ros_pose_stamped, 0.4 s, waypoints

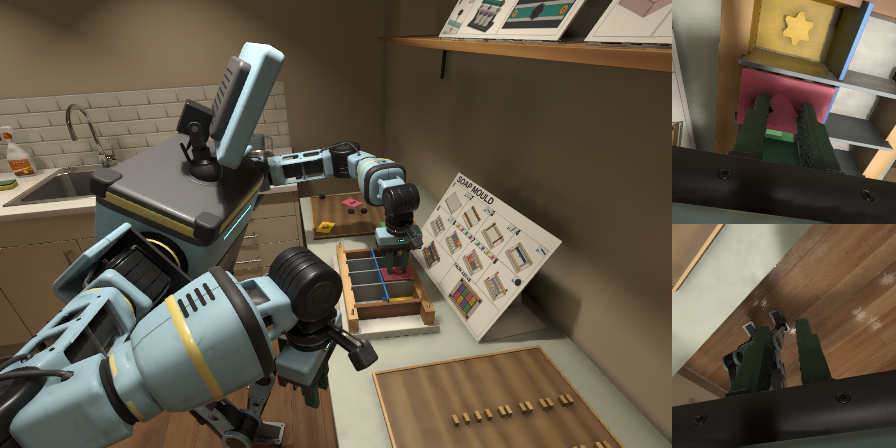R 420 -360 200, 0 0 -100, -24 -97 0, 22. L 545 83 104, 0 0 -100, -97 -24 0, 26. Base. Camera 519 -677 674, -15 86 -49, 99 15 -4
right_pose: {position: {x: 0.4202, y: -0.3598, z: 0.2004}, orientation: {x: -0.993, y: 0.122, z: 0.002, w: 0.001}}
right_gripper: {position: 0.0218}
left_pose: {position: {x: 0.5449, y: 0.0832, z: 0.1039}, orientation: {x: 0.786, y: -0.618, z: -0.001, w: 0.001}}
left_gripper: {position: 0.0260}
base: {forward: 0.0000, left: 0.0000, turn_left: 0.000}

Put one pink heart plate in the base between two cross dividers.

right_pose: {position: {x: 0.4201, y: -0.3598, z: 0.2004}, orientation: {x: -0.993, y: 0.122, z: 0.002, w: 0.001}}
left_pose: {position: {x: 0.5447, y: 0.0836, z: 0.0950}, orientation: {x: 0.786, y: -0.618, z: -0.001, w: 0.001}}
left_gripper: {position: 0.0000}
